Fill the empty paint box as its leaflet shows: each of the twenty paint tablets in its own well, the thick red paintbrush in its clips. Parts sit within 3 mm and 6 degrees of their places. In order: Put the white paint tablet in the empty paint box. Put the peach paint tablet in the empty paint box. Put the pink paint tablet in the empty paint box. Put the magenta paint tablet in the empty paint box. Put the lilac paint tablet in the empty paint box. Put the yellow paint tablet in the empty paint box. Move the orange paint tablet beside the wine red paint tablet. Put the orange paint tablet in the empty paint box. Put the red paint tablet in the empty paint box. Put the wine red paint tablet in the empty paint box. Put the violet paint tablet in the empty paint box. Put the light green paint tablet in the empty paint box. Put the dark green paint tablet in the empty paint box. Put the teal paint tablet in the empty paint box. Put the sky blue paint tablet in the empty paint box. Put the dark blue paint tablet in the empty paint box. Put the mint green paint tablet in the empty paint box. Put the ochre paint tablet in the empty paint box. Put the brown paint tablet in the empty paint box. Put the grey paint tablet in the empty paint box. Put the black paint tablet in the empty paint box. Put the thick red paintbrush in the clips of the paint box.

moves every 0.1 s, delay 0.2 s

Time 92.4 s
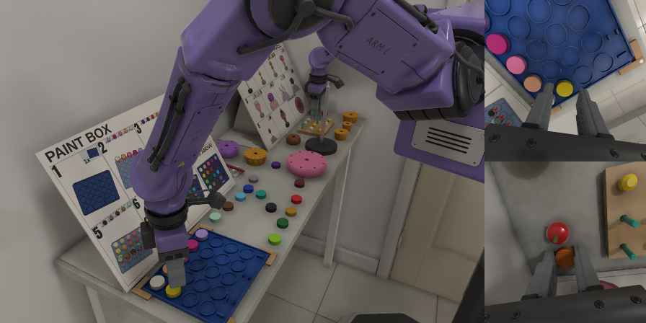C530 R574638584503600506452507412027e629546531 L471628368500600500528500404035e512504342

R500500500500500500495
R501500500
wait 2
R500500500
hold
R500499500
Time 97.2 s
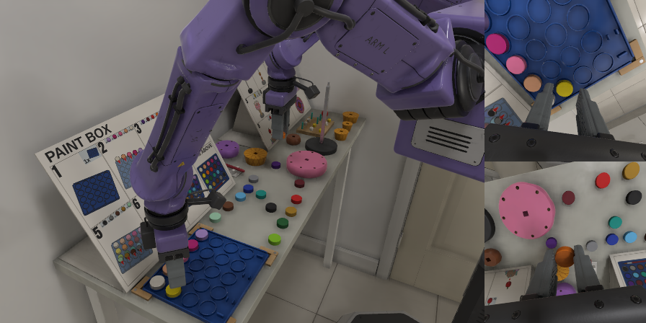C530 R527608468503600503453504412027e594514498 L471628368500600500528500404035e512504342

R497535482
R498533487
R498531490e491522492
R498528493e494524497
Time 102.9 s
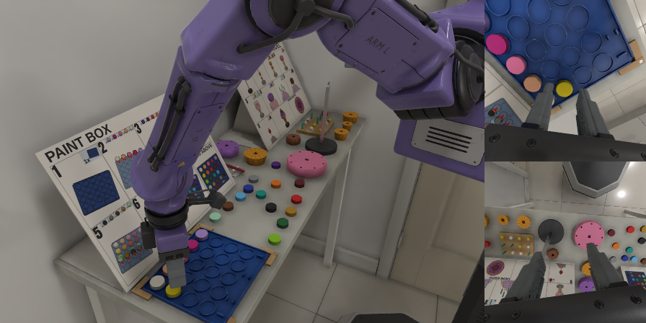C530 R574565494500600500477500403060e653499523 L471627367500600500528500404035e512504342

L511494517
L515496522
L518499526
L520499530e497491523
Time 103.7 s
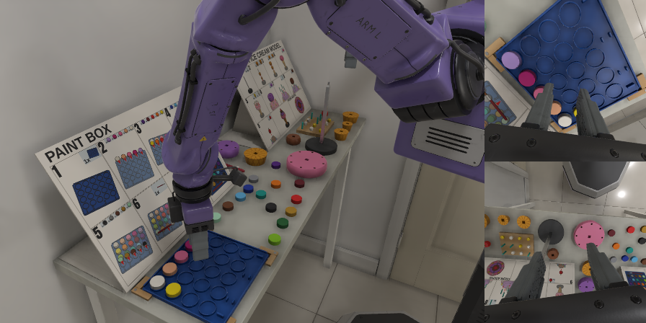C530 R574565494500600500477500403060e653500523 L481625383500600500528500404035e511498352

L527500546
L527500547
L527499548e502496541
L528498548
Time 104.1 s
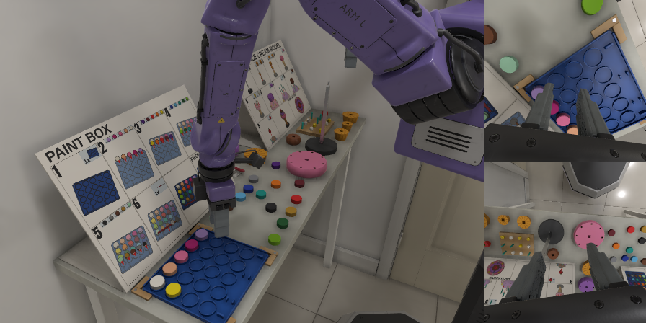C530 R574565494500600500477500403060e653499523 L490625399500600500528500404035e510495365

L529499548
L531500548
L530501548e509501543
L530502548
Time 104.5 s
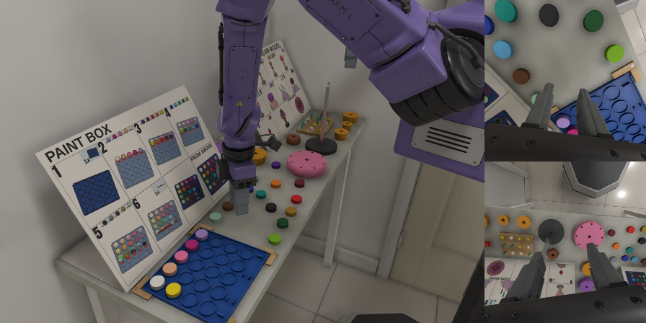C530 R574565495500600500477500403060e653500523 L501625417500600500528500404035e511494380

L529502548
L527503548
L525503546e511508533
L523504542
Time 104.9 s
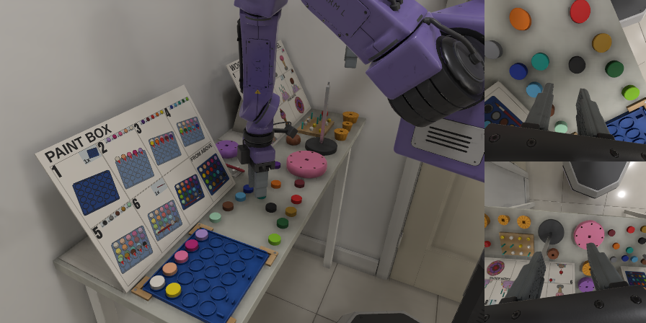C530 R574565495500600500477500403060e653499523 L512626434500600500528500404035e515495396

L522504538
L520505534
L518506529
L515510522
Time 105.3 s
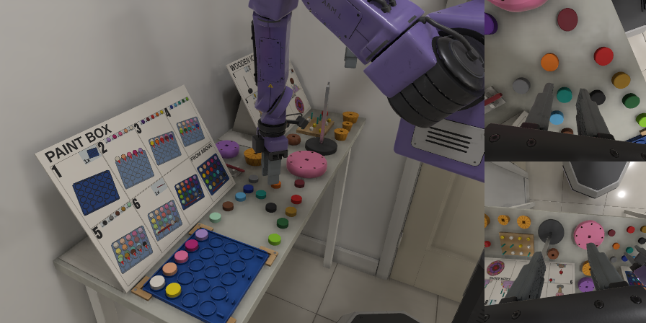C530 R574565495500600500477500403060e653499523 L521627450500600500528500404035e518498408

L511513515
L507514509e506510515
L503512505
L501508501
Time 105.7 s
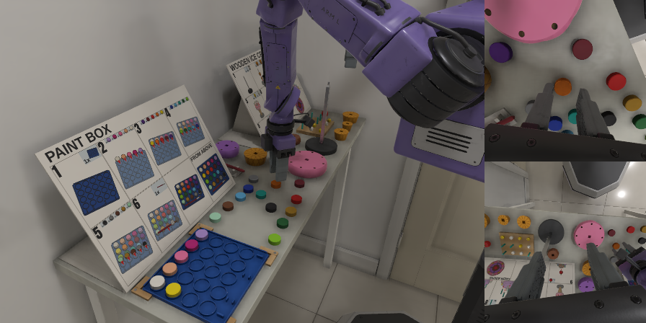C530 R574565495500600500477500403060e653499523 L526631457500600500528500404035e521503415

hold
hold
hold
L500502500
L500504500
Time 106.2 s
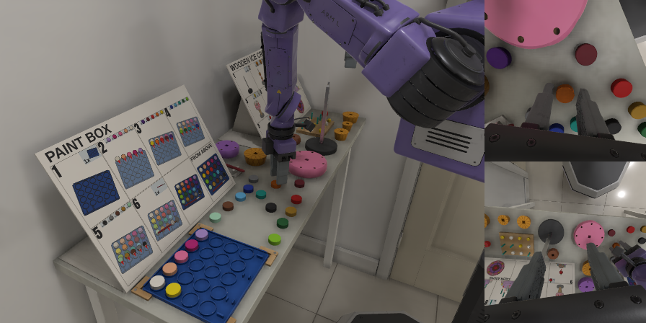C530 R574565494500600500477500403060e653500523 L526634458500600500528500404035e522505418

L500506500
L500507500
L500507499
L500506499
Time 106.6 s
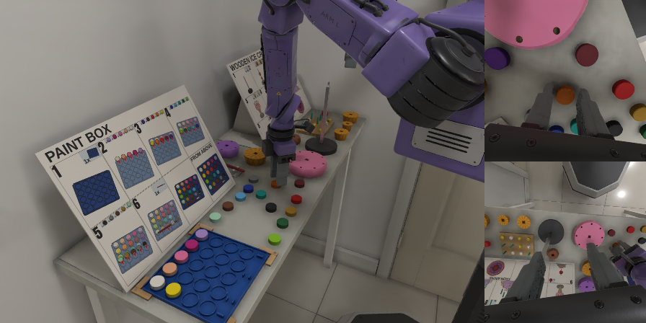C530 R574565495500600500477500403060e653500523 L526635458500600500528500404035e522506419

L500504499
L501502500
hold
hold
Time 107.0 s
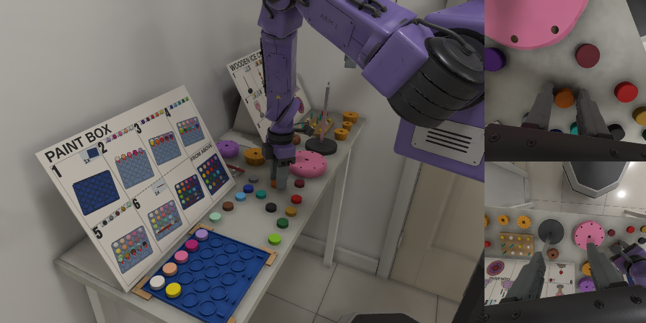C530 R574565495500600500477500403060e653500523 L526637458500600500528500404035e522508420

L500500500
L500500500500500500495
hold
L500500500500500500495
hold
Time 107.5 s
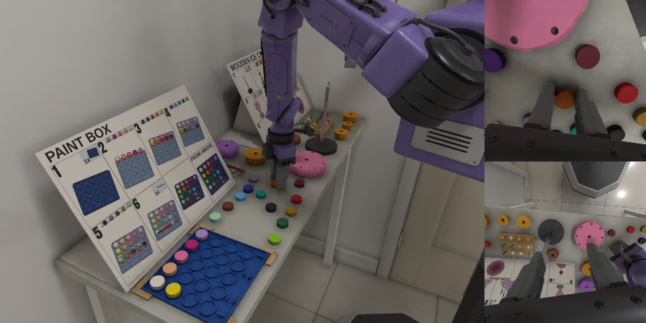C530 R574565495500600500477500403060e653500523 L526637458500600500528500404030e522508420

L500500500500500500495
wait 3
L499495499
L499490499
L497484497
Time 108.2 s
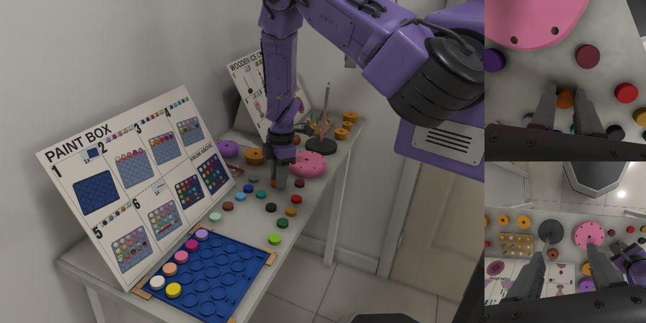C530 R574565495500600500477500403060e653500523 L526637458500600500528500404027e522508420

L495481493
L490481484
L485483475e494482477
L480487468
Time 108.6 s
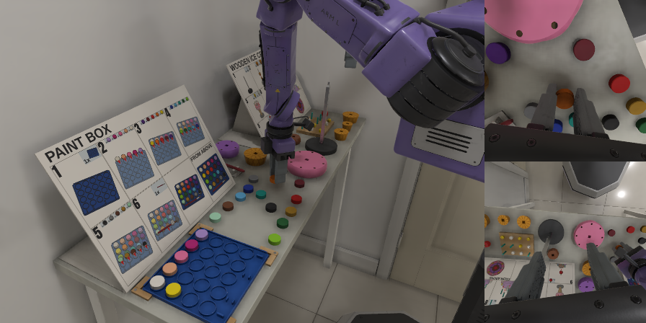C530 R574565495500600500477500403060e653500523 L525632456500600501528501404027e521504416

L477490464
L475493461
L473495459e489491469
L471496456
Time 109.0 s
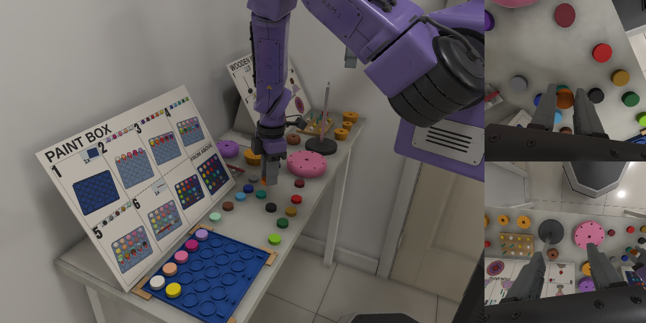C530 R574565495500600500477500403060e653499523 L518627445500600501528501404027e518498407

L470497453
L470498450
L470499449e491497460
L470500449
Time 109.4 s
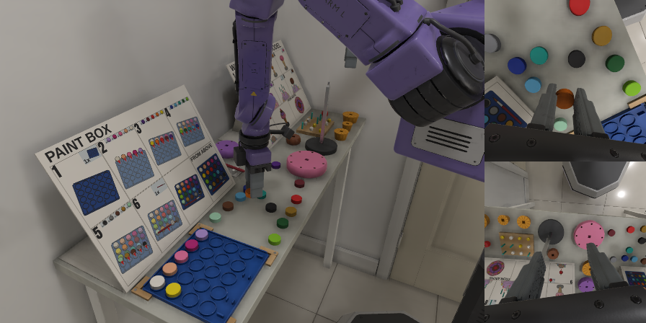C530 R574565495500600500477500403060e653499523 L507625429500600501528501404027e513495394

L470500450
L470500450
L470500450e499503459
L471500452
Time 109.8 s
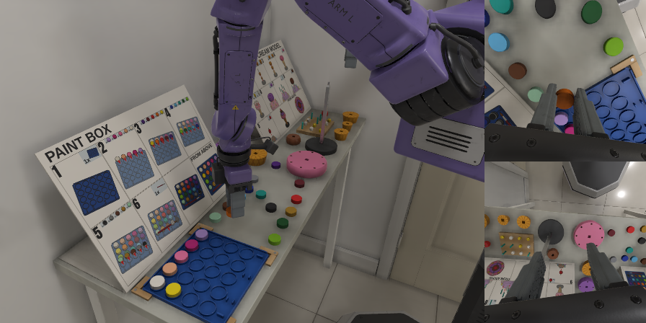C530 R574565495500600500477500403060e653499523 L496625410501600501528501404027e510495377

L471501454
L473502458
L475504460
L477506464
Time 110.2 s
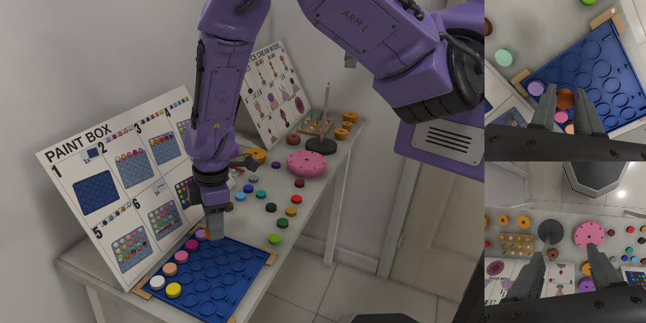C530 R574565494500600500477500403060e653500523 L486626393501600501528501404027e509497361

L479508468e499510482
L482510475
L487513481
L492514489
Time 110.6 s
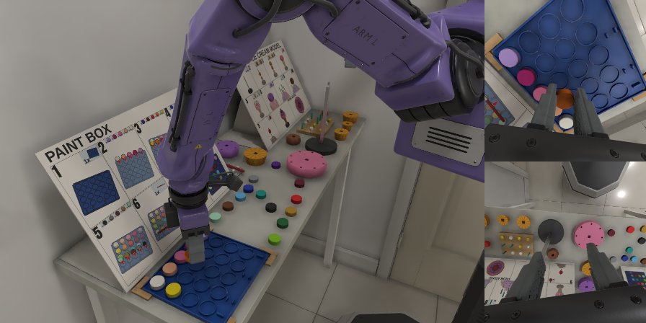C530 R574565494500600500477500403060e653500523 L477628380501600501528501404027e510501350

L496513495
L499509499
L500504500
hold
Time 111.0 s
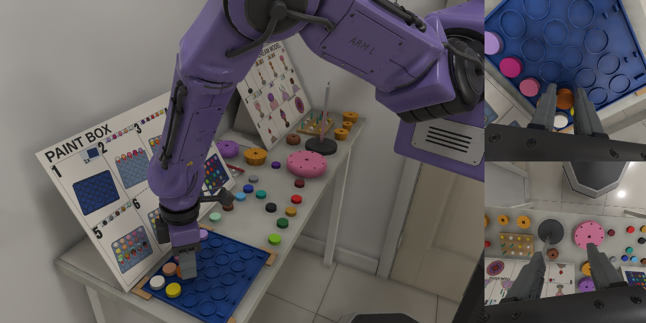C530 R574565494500600500477500403060e653499523 L475633376501600500528500404027e508506348

hold
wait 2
L501501501
L502503501
L502505501
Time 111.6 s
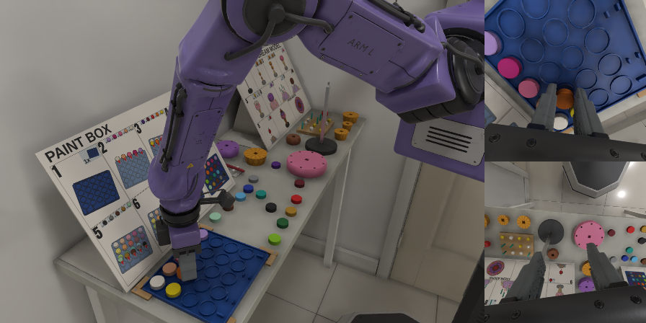C530 R574565494500600500477500403060e653499523 L475634376500600500528500404027e507506348

L501506500
L500506500
L500506499
L500505500
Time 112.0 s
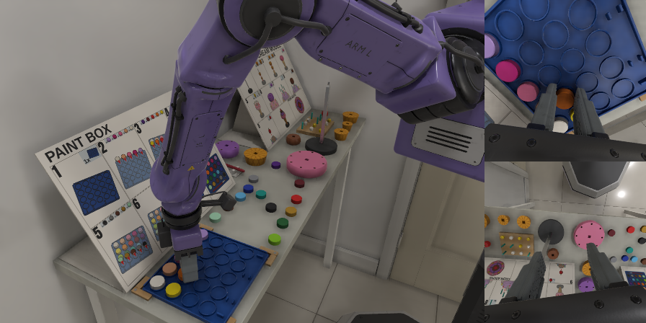C530 R574565495500600500477500403060e653499523 L475635376500600500528500404027e506507349

L500505500
hold
hold
L500502500
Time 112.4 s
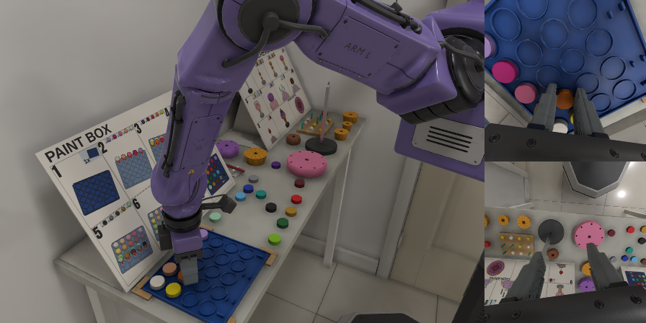C530 R575565494499600500477500403060e653499523 L475636376500600500528500404027e506508349

L500501499
hold
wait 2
L501501500500500500515
L500501500500500500507
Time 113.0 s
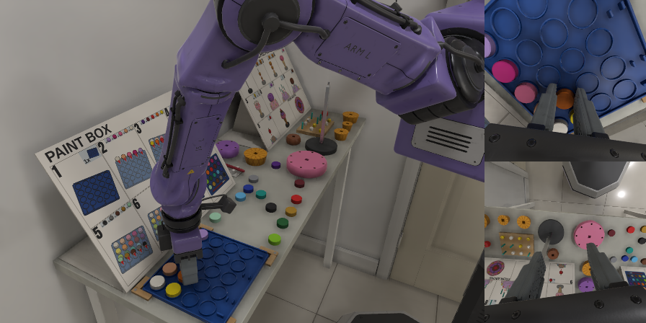C530 R574565495500600500477500403060e653499523 L475636376500600500528500404027e506508349

L500500500500500500495
hold
L501499500500500500497
L501500500
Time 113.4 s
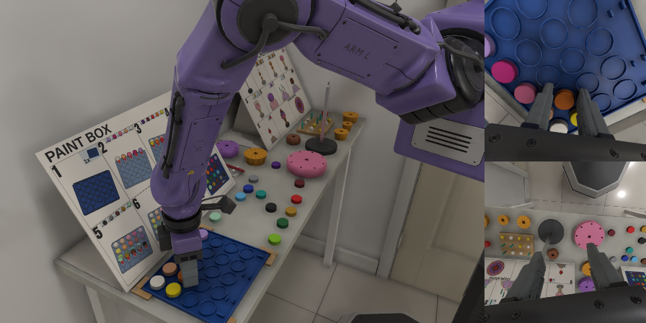C530 R574565494500600500477500403060e653499523 L475637376500600500528500404037e506508349

hold
hold
hold
hold
L500495500
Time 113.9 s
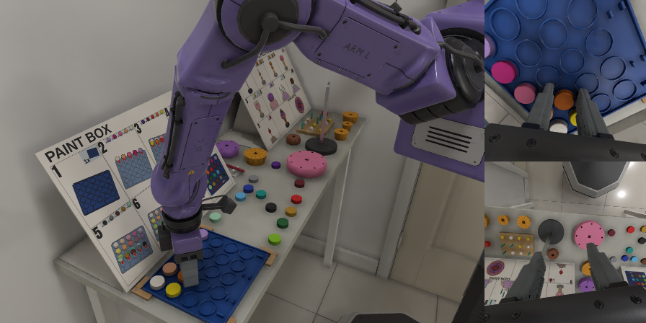C530 R574565494500600500477500403060e653499523 L475637376500600500528500404034e506508349

L501490500
L504483503
L508480508
L515481516e508480512
L522485522
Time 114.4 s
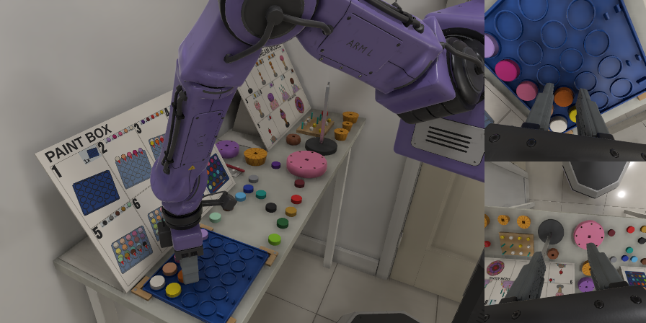C530 R574565494500600500477500403060e653499523 L476634376500600500528500404034e507506348

L529490528
L533493531
L535495535e502485536
L536497537
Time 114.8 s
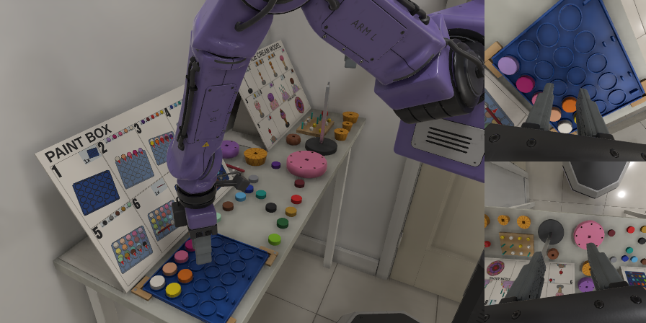C530 R574565494500600500477500403060e653500523 L483628383500600500528500404034e510499354

L538497538
L541497539e508487549
L542497540
L542499542
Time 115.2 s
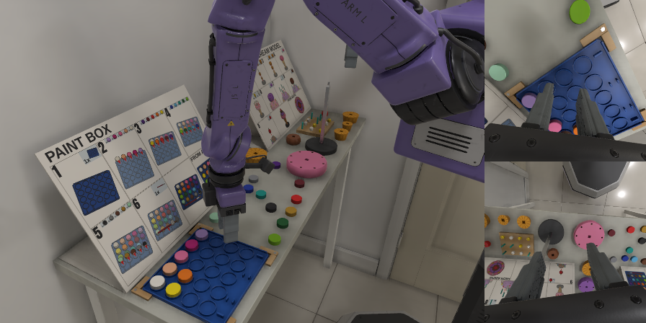C530 R574565494500600500477500403060e653499523 L496626396500600500528500404034e511494369

L541501543e520495557
L541502543
L541504542
L539505540
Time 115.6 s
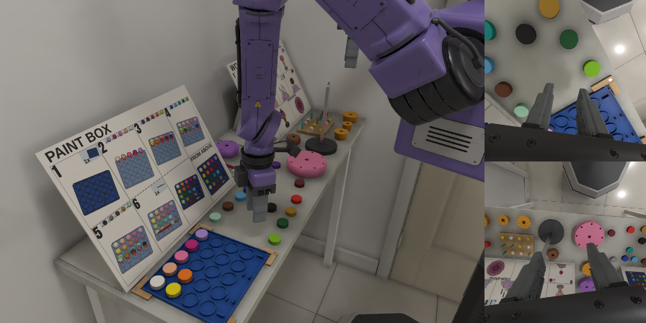C530 R574565494500600500477500403060e653499523 L511626411500600500528500404034e516490390

L535504538
L532502536e521504529
L530502533
L528505529
